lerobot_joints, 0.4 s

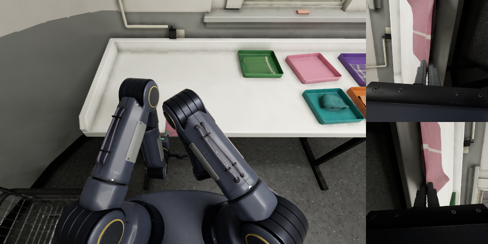R joints -40 87 -21 123 26 -81 -75, 465 -56 10, 92 10 -37, 37 0 93, 3. L joints -18 81 -8 125 13 -90 -94, 467 77 11, 92 -11 -37, -37 0 -93, 4. Torso joints 597. Base. Head 0 56. Camera 44 1 749, 56 0 -83, 0 -100 0
{"right_j1.pos": -40.3, "right_j2.pos": 87.0, "right_j3.pos": -21.1, "right_j4.pos": 123.2, "right_j5.pos": 25.7, "right_j6.pos": -81.5, "right_j7.pos": -74.5, "right_grip.pos": 3, "left_j1.pos": -17.9, "left_j2.pos": 81.0, "left_j3.pos": -8.4, "left_j4.pos": 124.8, "left_j5.pos": 13.3, "left_j6.pos": -90.0, "left_j7.pos": -94.5, "left_grip.pos": 3, "t1.pos": 597.1, "forward.pos": 0.0, "left.pos": 0.0, "turn_left.pos": 0.0, "pan.pos": 0.1, "tilt.pos": 56.1}

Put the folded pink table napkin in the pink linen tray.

{"right_j1.pos": -41.1, "right_j2.pos": 77.8, "right_j3.pos": -22.5, "right_j4.pos": 126.0, "right_j5.pos": 21.9, "right_j6.pos": -70.4, "right_j7.pos": -76.6, "right_grip.pos": 1, "left_j1.pos": -18.7, "left_j2.pos": 72.3, "left_j3.pos": -7.7, "left_j4.pos": 127.4, "left_j5.pos": 14.2, "left_j6.pos": -78.5, "left_j7.pos": -96.2, "left_grip.pos": 1, "t1.pos": 597.1, "forward.pos": -0.1, "left.pos": 0.0, "turn_left.pos": 0.0, "pan.pos": 0.0, "tilt.pos": 56.1}
